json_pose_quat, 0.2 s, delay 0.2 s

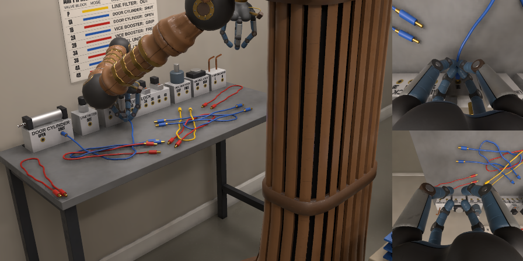R 570 -368 274, 11 1 -99, 70 71 8, 33, tips 0 -26 178, 26 0 179, 0 26 179, -26 0 179. L 729 113 47, 4 0 -100, -71 71 -3, 1, tips 0 11 179, 14 -2 180, 3 -10 174, -11 2 174. Base. Camera -836 1109 766, 69 -60 -40, -67 -74 -4
{"right": {"position": [0.570, -0.368, 0.274], "rotation": [0.049, 0.380, 0.923, 0.024], "gripper": 0.033, "thumb": [0.000, -0.026, 0.178], "index": [0.026, 0.000, 0.179], "middle": [0.000, 0.026, 0.179], "ring": [-0.026, 0.000, 0.179]}, "left": {"position": [0.729, 0.113, 0.047], "rotation": [0.016, -0.384, 0.923, -0.008], "gripper": 0.001, "thumb": [0.000, 0.011, 0.179], "index": [0.014, -0.002, 0.180], "middle": [0.003, -0.010, 0.174], "ring": [-0.011, 0.002, 0.174]}, "base": [0.000, 0.000, 0.000]}

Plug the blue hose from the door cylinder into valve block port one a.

{"right": {"position": [0.569, -0.368, 0.274], "rotation": [0.049, 0.380, 0.923, 0.023]}, "left": {"position": [0.738, 0.114, 0.048], "rotation": [0.019, -0.385, 0.923, -0.009], "gripper": 0.000, "thumb": [0.000, -0.011, 0.165], "index": [-0.020, 0.000, 0.157], "middle": [0.000, 0.009, 0.161], "ring": [0.008, 0.000, 0.161]}}
